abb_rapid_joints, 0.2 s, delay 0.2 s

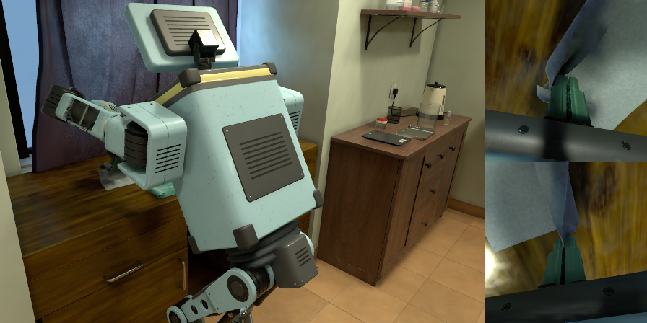R joints 126 24 -112 95 67 -63 -10, 611 -105 827, 44 0 -90, 90 1 44, 2. L joints 131 15 -121 93 64 -58 12, 614 59 825, 52 1 -85, -84 -18 -52, 2. Torso joints 364. Base. Camera -728 745 1399, 64 -69 -36, -72 -69 4
T_ROB_R: MoveAbsJ [126.3,24.3,-112.2,94.8,66.6,-62.8,-10.4], vmax, fine, tool0;
T_ROB_R: g_MoveTo 1.9;
T_ROB_L: MoveAbsJ [131.3,14.6,-121.0,93.1,64.2,-57.8,12.2], vmax, fine, tool0;
T_ROB_L: g_MoveTo 2.4;
Set_torso [363.9];
Set_base [0.0,0.0,0.0];

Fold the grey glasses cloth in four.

T_ROB_R: MoveAbsJ [125.8,25.9,-115.1,103.2,55.8,-63.2,0.6], vmax, fine, tool0;
T_ROB_R: g_MoveTo 0.1;
T_ROB_L: MoveAbsJ [130.4,15.3,-122.6,100.6,54.1,-60.6,22.8], vmax, fine, tool0;
T_ROB_L: g_MoveTo 3.6;
Set_torso [365.8];
Set_base [0.0,-0.2,0.0];
